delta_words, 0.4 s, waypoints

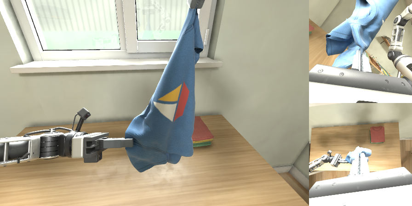R 77 -43 321, -14 85 51, 95 -2 30, 3. L -67 270 280, 100 -5 -1, -4 -57 -82, 3. Base. Head -6 29. Camera 1359, 0 48 88, 100 0 0

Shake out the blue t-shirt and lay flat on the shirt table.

R right 31 down 28 tipaway 2 ccw 13 tipright 1 open 2 L left 51 up 38 near 4 tipaway 11 ccw 3 tipleft 10 open 3 B500500500
